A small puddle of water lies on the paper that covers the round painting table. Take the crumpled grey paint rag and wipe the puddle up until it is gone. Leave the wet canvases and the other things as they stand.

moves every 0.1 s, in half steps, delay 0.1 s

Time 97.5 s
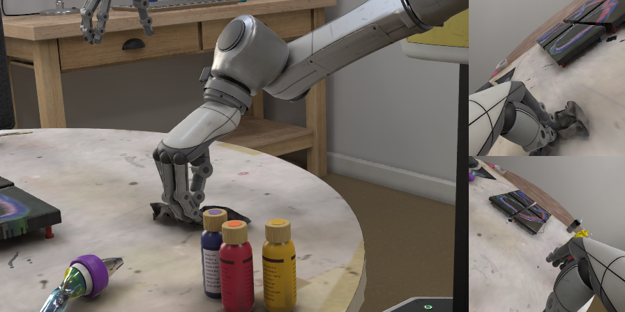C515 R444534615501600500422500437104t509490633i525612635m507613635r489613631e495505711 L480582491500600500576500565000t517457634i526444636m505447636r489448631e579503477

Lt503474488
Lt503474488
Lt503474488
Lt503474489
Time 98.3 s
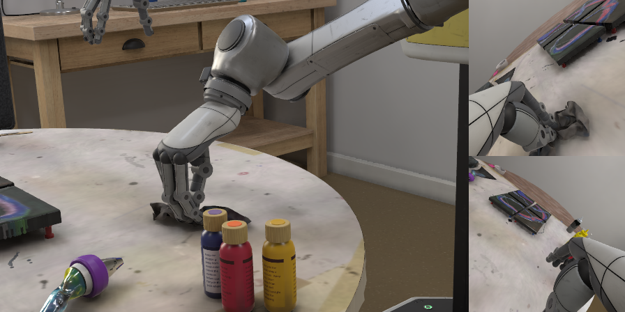C515 R444534615501600500422500437104t509490633i525612635m507613635r489613631e495505711 L480582491500600500576500565000t517457634i526444636m505447636r489448631e579503477

Lt503474488
Lt503474489
Lt503474489
Lt503474489
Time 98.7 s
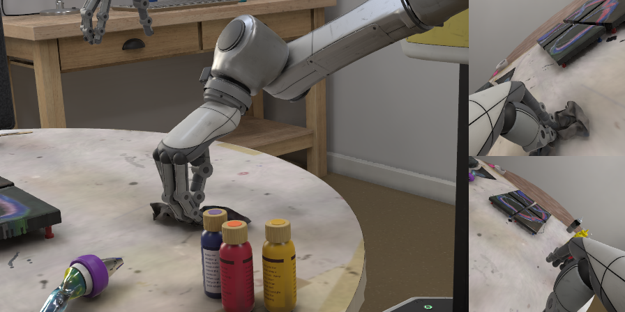C515 R444534615501600500422500437104t509490633i525612635m507613635r489613631e495505711 L480582491500600500576500565000t517457634i526444636m505447636r489448631e579503477

Lt503474488
Lt503474488
Lt503474488
Lt503474489
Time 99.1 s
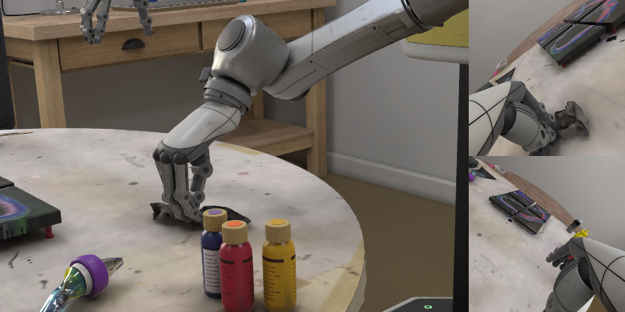C515 R444534615501600500422500437104t509490633i525612635m507613635r489613631e495505711 L480582491500600500576500565000t517457634i526444636m505447636r489448631e579503477

Lt503474489
Lt503474489
Lt503474489
Lt503474488
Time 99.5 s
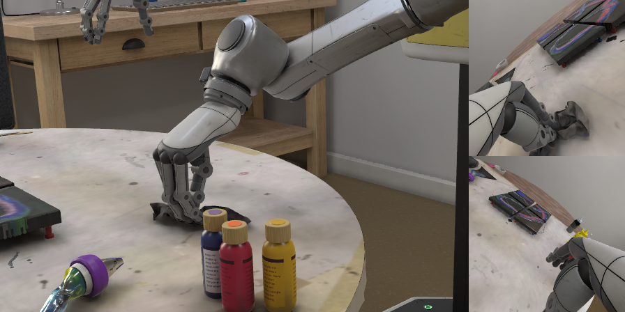C515 R444534615501600500422500437104t509490633i525612635m507613635r489613631e495505711 L480582491500600500576500565000t517457634i526444636m505447636r489448631e579503477

Lt503474488
Lt503474488
Lt503474489
Lt503474489
